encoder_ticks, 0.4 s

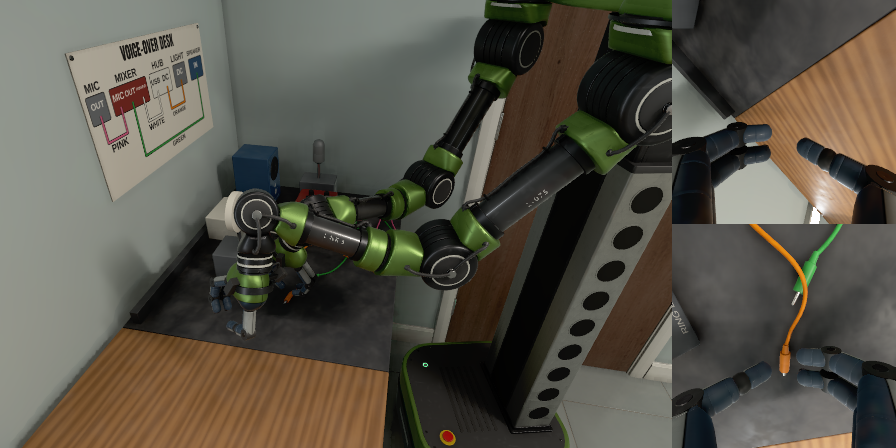R joints -32 28 71 -32 -76 -124, 618 50 24, 0 1 -100, -93 38 1, 23, tips 0 -20 130, 12 20 131, -12 19 131. L joints -1 34 78 -25 -107 -55, 731 234 123, 48 -13 -86, -47 79 -39, 24, tips 0 21 129, 12 -20 131, -12 -20 131. Torso joints 579. Base. Camera 571 785 688, -7 -84 -54, -100 7 2
1681,2372,2858,1680,1183,635,23,0,-20,130,12,20,131,-12,19,131,2033,2436,2935,1760,835,1417,24,0,21,129,12,-20,131,-12,-20,131,579,0,0,2048

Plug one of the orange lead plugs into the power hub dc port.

1667,2410,2742,1625,1166,744,18,0,-17,128,12,17,130,-12,17,130,2033,2436,2936,1760,834,1417,24,0,21,129,12,-20,131,-12,-20,131,579,0,0,2048
